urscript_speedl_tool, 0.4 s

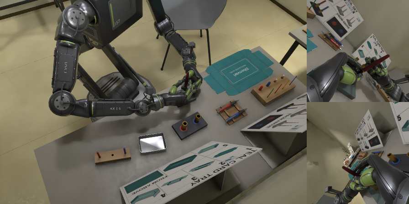R 159 768 597, 48 0 88, 88 -1 -48, 11, tips 14 33 126, 24 58 126, 6 59 127, -9 40 66, -21 39 60. L 168 824 608, -59 0 -80, -80 0 59, 6, tips 16 -35 125, 24 -56 126, 6 -57 125, -10 -43 56, -22 -42 51. Base. Camera 1640, 2 84 54, 100 -3 0

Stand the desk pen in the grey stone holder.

speedl(in_tool([0.000, 0.000, 0.000, 0.00, 0.00, 0.00]), a=5) # right
rq_move(255) # right
set_thumb([0.005, 0.026, -0.012]) # right
set_index([-0.001, -0.005, -0.004]) # right
set_middle([0.000, -0.007, -0.007]) # right
set_ring([0.000, 0.000, -0.008]) # right
set_little([0.002, 0.000, -0.008]) # right
speedl(in_tool([0.000, 0.000, 0.000, 0.00, 0.00, 0.00]), a=5) # left
rq_move(255) # left
set_thumb([-0.003, 0.000, 0.000]) # left
set_index([0.000, 0.000, 0.000]) # left
set_middle([0.000, 0.000, 0.000]) # left
set_ring([0.000, 0.000, 0.000]) # left
set_little([0.000, 0.000, 0.000]) # left
set_base([0.000, 0.000, 0.000])
